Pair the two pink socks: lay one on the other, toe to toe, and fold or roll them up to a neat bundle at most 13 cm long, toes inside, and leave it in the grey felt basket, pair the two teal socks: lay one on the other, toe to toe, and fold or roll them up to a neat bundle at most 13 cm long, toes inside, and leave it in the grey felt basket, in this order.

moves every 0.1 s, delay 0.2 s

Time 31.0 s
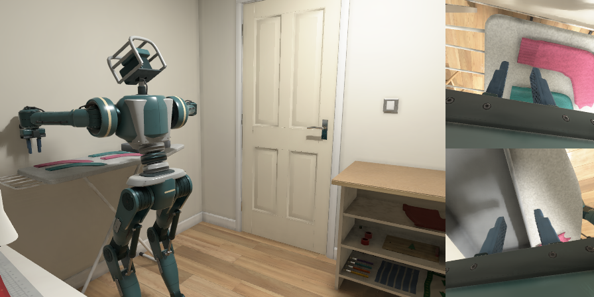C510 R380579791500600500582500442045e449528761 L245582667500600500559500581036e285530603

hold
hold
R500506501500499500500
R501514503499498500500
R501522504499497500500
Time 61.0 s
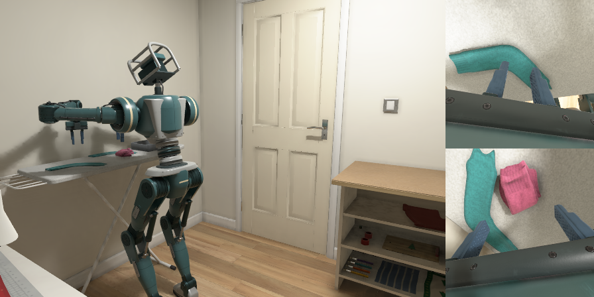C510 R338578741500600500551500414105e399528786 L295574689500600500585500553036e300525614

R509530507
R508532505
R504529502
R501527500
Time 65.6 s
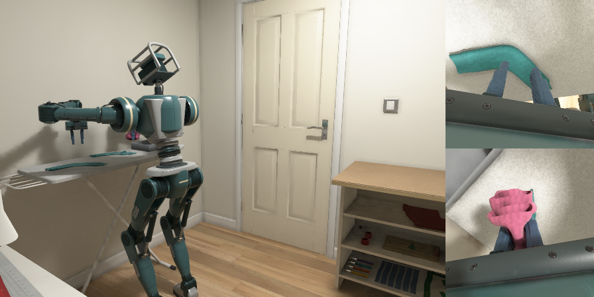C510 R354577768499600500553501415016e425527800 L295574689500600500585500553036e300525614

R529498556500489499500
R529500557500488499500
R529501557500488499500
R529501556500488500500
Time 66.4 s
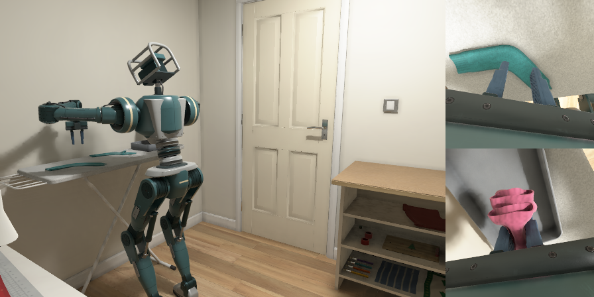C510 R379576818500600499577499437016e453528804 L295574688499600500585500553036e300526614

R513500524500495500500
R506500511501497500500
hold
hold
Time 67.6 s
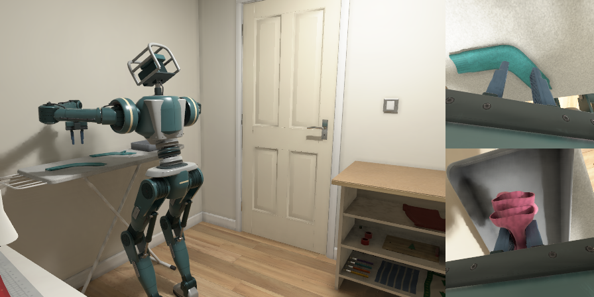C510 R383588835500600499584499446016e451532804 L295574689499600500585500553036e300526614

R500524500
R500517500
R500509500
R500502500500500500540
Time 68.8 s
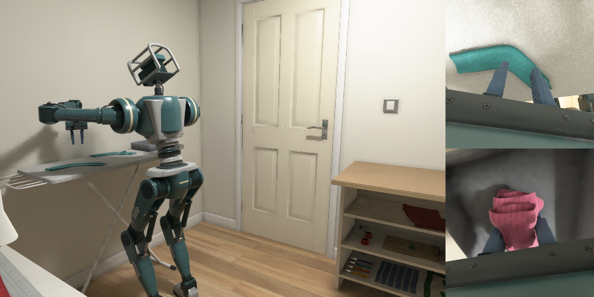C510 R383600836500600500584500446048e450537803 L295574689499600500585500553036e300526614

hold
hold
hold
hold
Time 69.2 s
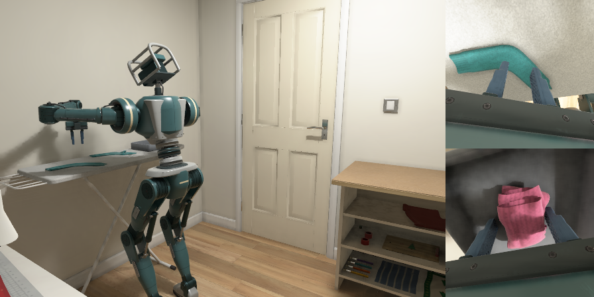C510 R383600836500600500584500446084e450537803 L295574689499600500585500553036e300526614

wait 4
R500493500
R500484500
R500472500
R500463499 L500500501
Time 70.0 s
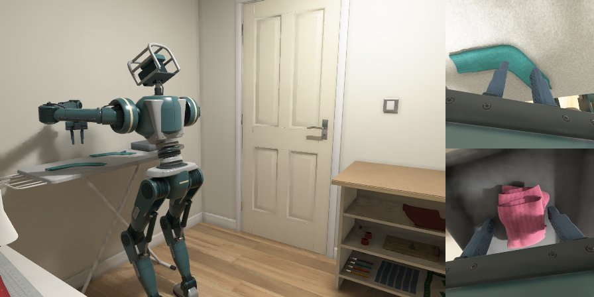C510 R383598836500600500584500446085e451535804 L295574689500600500585500553036e300526614

R496463492500498500500 L500501505500498500500
R492469483499496500496 L500503512500496500500
R485482470499492500500 L500505522500494500500
R478494458500489500489 L500506531500492500500
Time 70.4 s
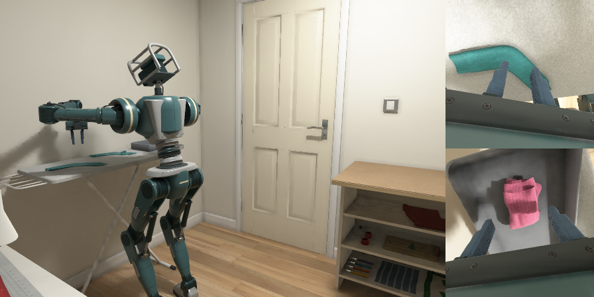C510 R382583833500600500586500448085e451530804 L295574690500600500583500555036e299526616

R474501450500487500500e487498500 L501508537500491500500
R473504446500486500491e483498500 L501508539500490500500
R473505445500485500500e479501500 L500508539501490500500
R473506445499485500491e474502499 L500508539501490500500
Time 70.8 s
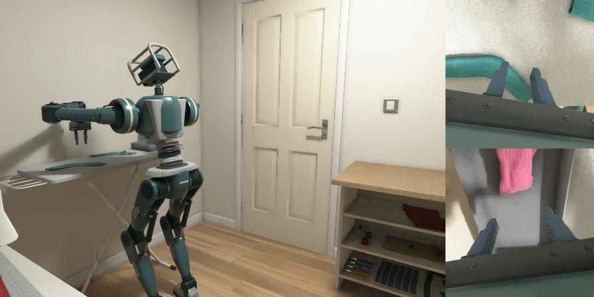C510 R373580814500600500593500464067e446529804 L295577704500600500576500565036e296526632

R473506446499485500500e470502498 L501508539500490500500
R473506446500486500490e467502495 L501508539500490500500
R474505448500487500500e466501493 L500507537501490500500
R476503452499487500491 L500507534501491501500
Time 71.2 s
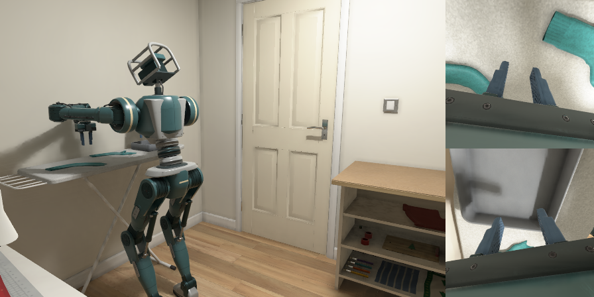C510 R361582789500600500599500486050e433530802 L295581722501600500565500576036e296527649

R482503464499490500500 L500505526500493501500
R489502478499494501500 L501503516500496500500
R495501490500497501500 L501502507
R499500496500499500500
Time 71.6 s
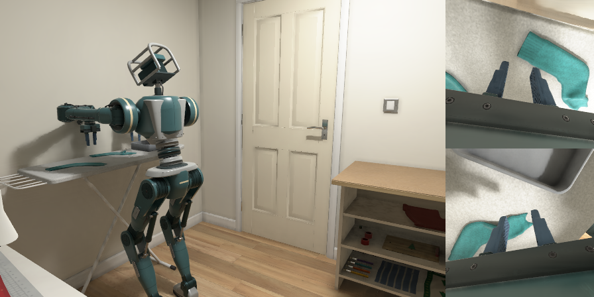C510 R352584771500600500600500503036e421531799 L295583735500600500555500584036e298528660

hold
R500500501
R500500500
R500500494500503500500 L499500502500503500500
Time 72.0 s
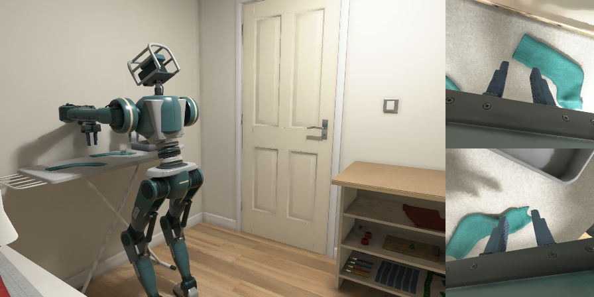C510 R352584769500600500600500504036e421531799 L295584736500600500554500584036e298529661

R499500486500506500500 L498500503500508500500
R499501476500509500500 L498500505500514500500
R498501470500512500500 L498500506501517500500
R498500473500511500500 L498500505501515500500
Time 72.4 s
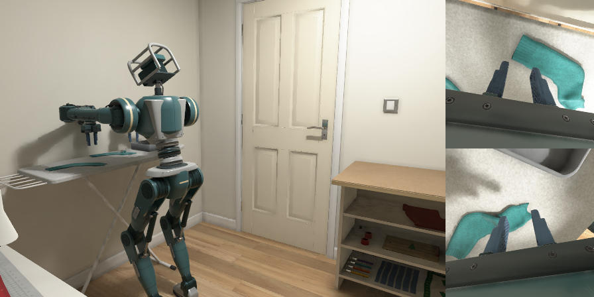C510 R351584765500600500600500498036e418531798 L295584737500600500561500579036e299529662

R499500482500507500500 L499500503500511501500
R500500491500503501500 L500500502
L500500501500501500500
hold
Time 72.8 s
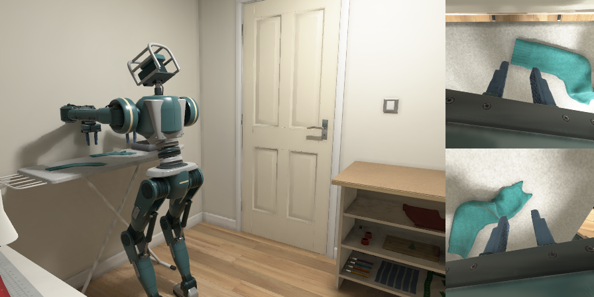C510 R351584755500600500599500484036e414531796 L294584739500600500576500565036e299529664

L500500500500500500500
R500501500
R500505502500496500500 L500504500e500499498
R499509505500489500500 L500509499500500499500e499502499
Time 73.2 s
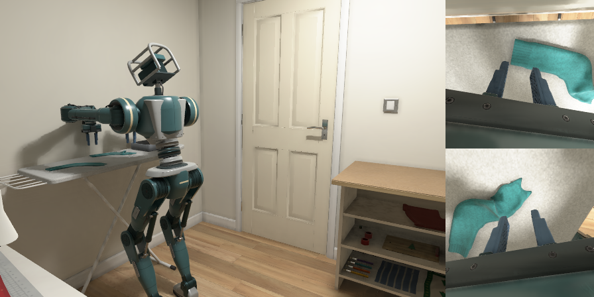C510 R351584755499600500599501484036e414531796 L294584739500600500576500565036e299529664

R499516509499481501500 L500516499501501498500e499506498
R499523511499476502500 L500522499
R499524511500479502500 L500524500501501499500
R499522507501485501500 L500523500
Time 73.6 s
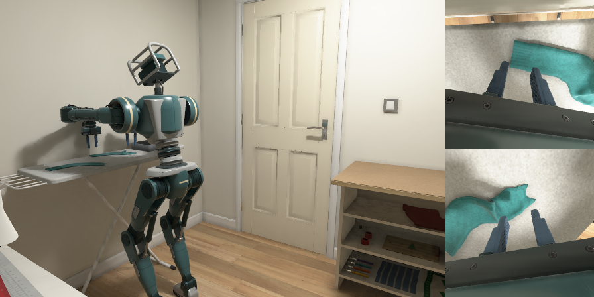C510 R351591758498600499599502510036e417535797 L294591738502600501577498564036e299532663

R499522503501492500500 L500522499
R500520501 L500519500
R500514500 L500514500
R500509500 L500509500
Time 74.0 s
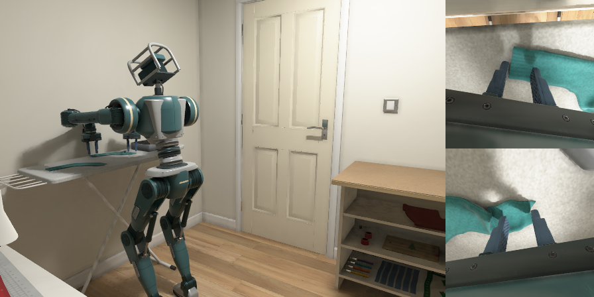C510 R350601760497600499597503525036e417539797 L294600738502600502577497564036e299537663

R500504500 L501505500
hold
hold
L500501500
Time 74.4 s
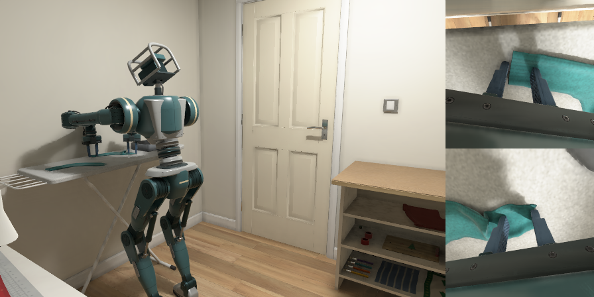C510 R350603760497600499597503524036e417540797 L294602739502600502577497564036e299538663

R500502500
L500502500
hold
L500503500
R499503499499500500490 L501503501500500499491
R497503499 L503503502
R495502499500500500490 L503503503499500500490
R495502499500500500490 L502503502499500500492
R495502499500500501490 L502503502500500500490
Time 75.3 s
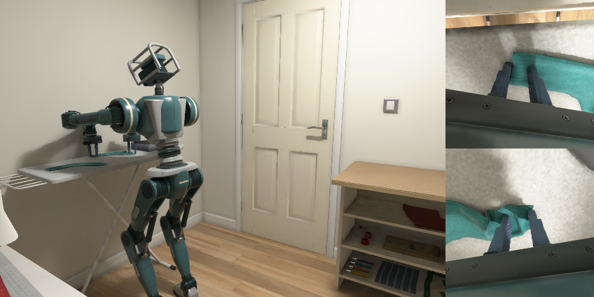C510 R350603760497600499597503524023e416540796 L295603739503600503577496563023e300538664

R495503499500500500493 L502503502500500501491
R495503499500500500494 L502503502499500501494
R495502499500500500495 L503503502
R496502499 L502503502
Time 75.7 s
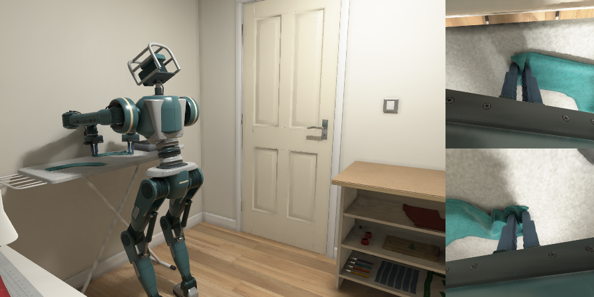C510 R348603759497600499597503525006e415540795 L297602741502600503577496563005e300538665

hold
hold
R499503500
hold
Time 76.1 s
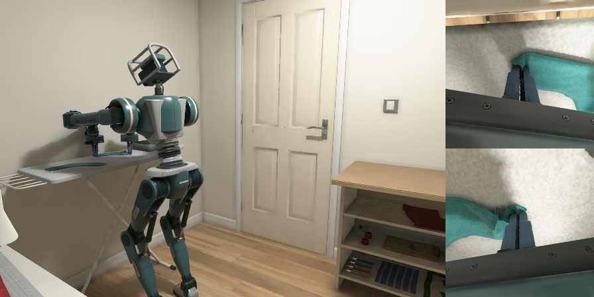C510 R347603759497600499597503525002e414540795 L297602741502600502577497563004e300538666

hold
R499496499 L501497499
R498488497 L500488498
R498475495499501500500 L498474496500499500500
R500464492500502500500 L499464492
R505462484500505500500 L503463485500498500500
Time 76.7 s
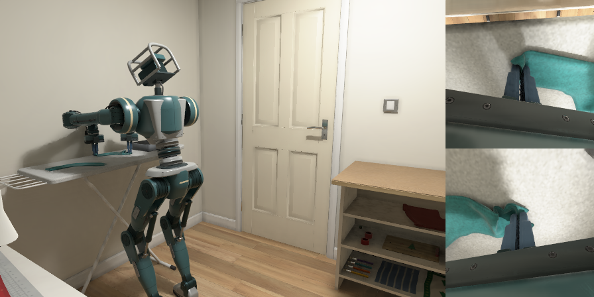C510 R346599758497600499597503524002e413538795 L297599740502600502577497563004e300536664

R511467475500509499500 L507467478500497500500
R518475465500514499500e496492499 L513475469499497500500e493486471
R524481457499517499500e491490496 L517481462499496500500e494487467
R527485454499518498500 L519485461499495501500
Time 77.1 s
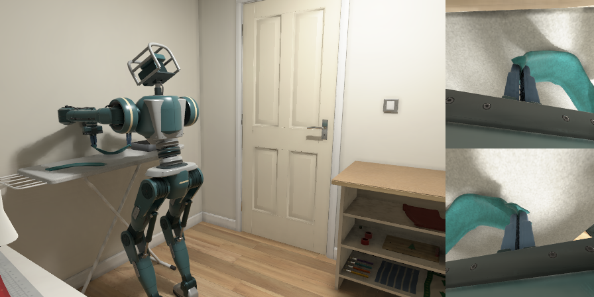C510 R349584750497600499599503514002e411532794 L299584733502600502575497566004e297529654

R525487457500518498500 L518487463499496501500
R519490468500514499500 L514491472499497500500
R512494480500509499500 L509495483499498500500
R506498491 L504498492
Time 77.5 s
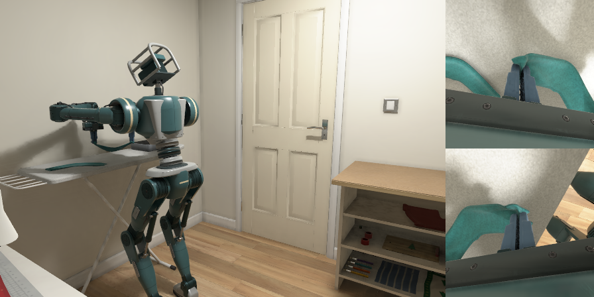C510 R361577731499600500599501488002e406527791 L307577716500600501571499571004e296526640

hold
L500500500499499499500
hold
L500500500500500500500
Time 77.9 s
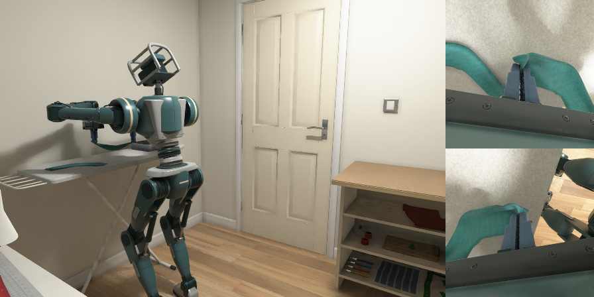C510 R363576728500600500598500482002e405527790 L309576713500600501570499572004e296526639

hold
hold
hold
B500502501
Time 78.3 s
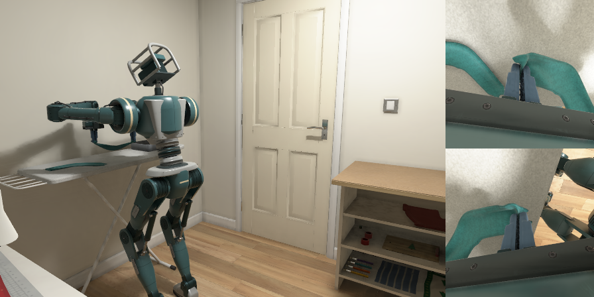C510 R363576728500600500598500482002e405527790 L309576713500600500570499572004e296526639

B500507503
B500513505
B501519506
B501523508
B500527510
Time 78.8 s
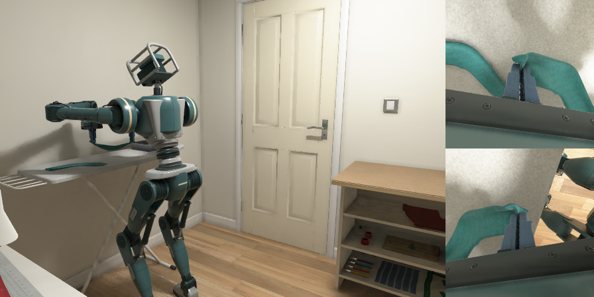C510 R360576724500600499599500483002e400527786 L306576709500600500569500573004e293526633

L500500500 B500530511
B500533512
B501534513
B501535513
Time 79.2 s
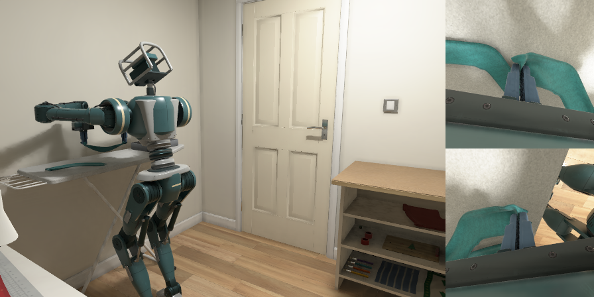C510 R350576713500600500599500487002e387527776 L297576696500600500567500575004e285526619

B501535512
B500534512
B500532512
B500530511
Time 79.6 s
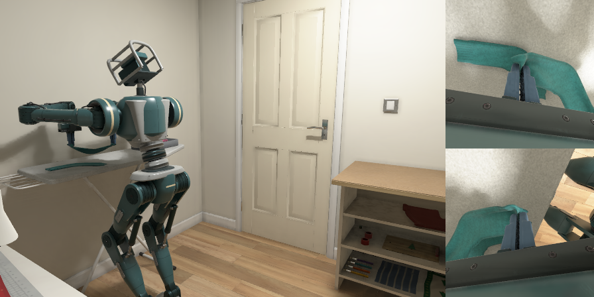C510 R338576698500600500600500490002e373527763 L285576679500600500564499577004e277526602

R500500500 B501527510
B501522508
B500517506
B500513505
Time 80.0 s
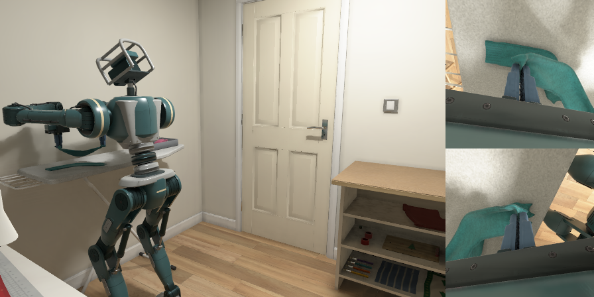C510 R329576686500600500600500494002e362527752 L277576665501600500561499579004e272526589

B500507503
hold
hold
hold
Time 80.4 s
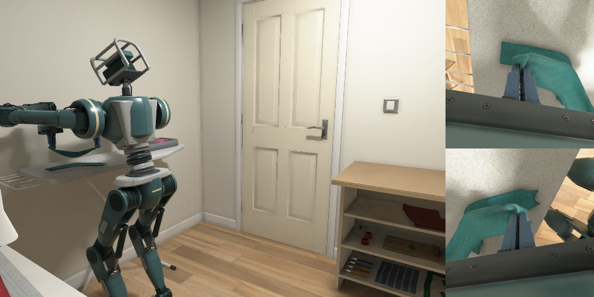C510 R326576681500600500600500495002e359527749 L274576660501600500560499580004e270526585

hold
hold
hold
R500501500 L500501500
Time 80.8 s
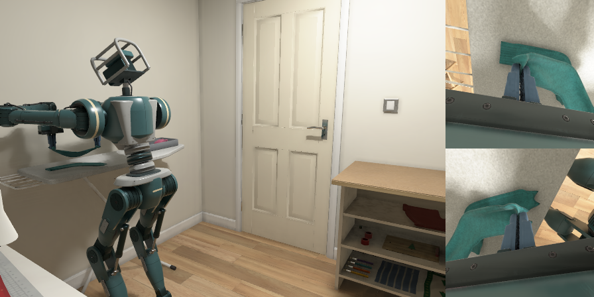C510 R326576681500600500600500495002e359527749 L274576660500600500560499580004e270526585

R500508501500499500500 L500508500500499500500
R500518503 L500517500
R501527504500498500500 L501526499500498500500
R502532503501497500500 L501532498500498501500
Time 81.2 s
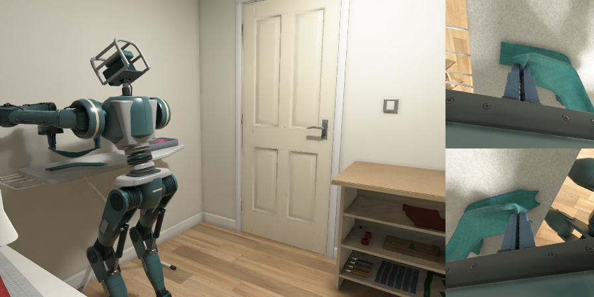C510 R326579682500600500600500496002e360529749 L274578660500600500559500580004e270528585

R503531498 L503531495
R504527493 L504527492500499500500
R505523490 L505522489
R505518489500500501506 L505518488500500500504
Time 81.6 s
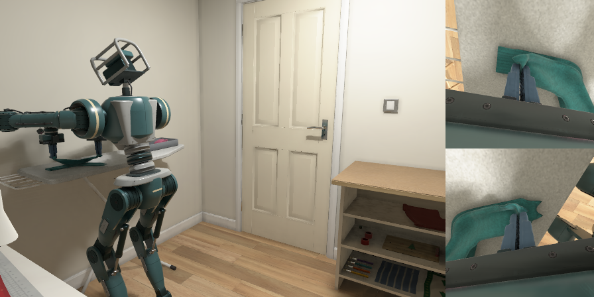C510 R327592682500600500600500499002e360536749 L275591659500600500558500582004e270533583

R504511492500500502500 L502512490502500499500
R502505497500500503518 L499505493503500498516
R501501499500500504500 L497501495503500498500
R500500501500500504520 L496499496503500497521
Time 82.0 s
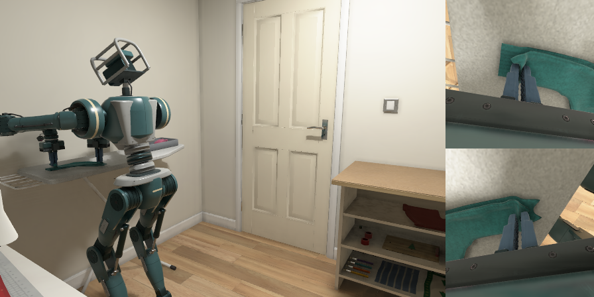C510 R329599678498600500600502499011e358540748 L276598654501600502557498582010e272536578

R500500502500500504500 L496499497503500497500
R500501501500500504514 L496501497503500498514
R500505501 L498506498502500499500
R500509501500500501500 L499509499501500499500
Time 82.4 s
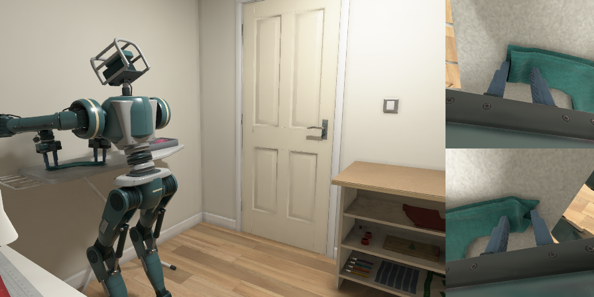C510 R329599678492600500600508499040e360540749 L275598653505600507557492582040e273537574

R500509501 L500509499
R500507500 L500507500e500500499
R500504500 L500504500e500499500
Le500499499
